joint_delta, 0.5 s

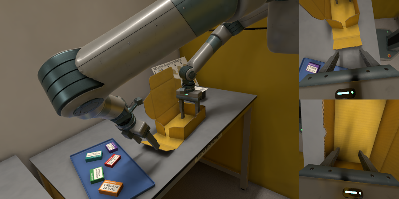R joints 70 14 -120 78 74 -53 -28, 562 -70 15, 0 0 -100, 98 21 0, 78. L joints 46 62 -87 100 89 -36 -52, 484 293 75, 11 -50 -86, -98 -22 0, 85. Torso joints 926. Base. Camera -135 725 584, 74 -56 -38, -64 -76 -12

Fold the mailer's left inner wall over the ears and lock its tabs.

R482494495479494513494499 L566318461557124231926491 T498 B500500500
